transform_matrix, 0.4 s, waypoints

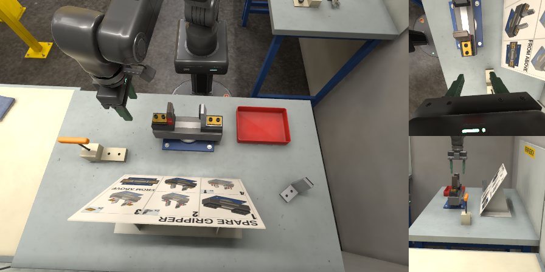R 549 -190 255, 0 -1 -100, 100 -3 0, 60. Camera 830 9 719, -39 1 -92, -1 100 2
matrix: 0.025 1.000 0.002 0.549 1.000 -0.025 -0.006 -0.190 -0.006 0.002 -1.000 0.255; gripper: 0.060

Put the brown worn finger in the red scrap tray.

matrix: 0.025 1.000 -0.001 0.521 1.000 -0.025 0.000 -0.108 0.000 -0.001 -1.000 0.242
